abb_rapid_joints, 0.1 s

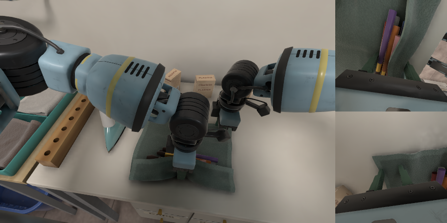R joints 128 23 -115 91 -82 68 -26, 537 -112 835, 1 0 -100, -100 0 -1, 40. L joints 125 12 -109 109 91 -72 6, 401 0 838, 0 0 -100, -100 0 0, 65. Torso joints 382. Base. Head 9 49. Camera 200 12 1282, 65 10 -75, 15 -99 0
T_ROB_R: MoveAbsJ [128.1,23.0,-115.3,90.7,-81.6,68.4,-25.8], vmax, fine, tool0;
T_ROB_R: g_MoveTo 39.8;
T_ROB_L: MoveAbsJ [125.4,11.9,-108.6,108.6,90.8,-71.7,5.6], vmax, fine, tool0;
T_ROB_L: g_MoveTo 65.2;
Set_torso [382.3];
Set_base [0.0,0.0,0.0];
Set_head [8.7,48.6];

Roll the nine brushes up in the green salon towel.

T_ROB_R: MoveAbsJ [127.9,23.0,-115.4,90.7,-81.7,68.3,-25.9], vmax, fine, tool0;
T_ROB_L: MoveAbsJ [125.5,11.9,-108.6,108.6,90.8,-71.7,5.5], vmax, fine, tool0;
T_ROB_L: g_MoveTo 62.2;
Set_base [0.0,0.1,0.0];
Set_head [8.9,48.6];
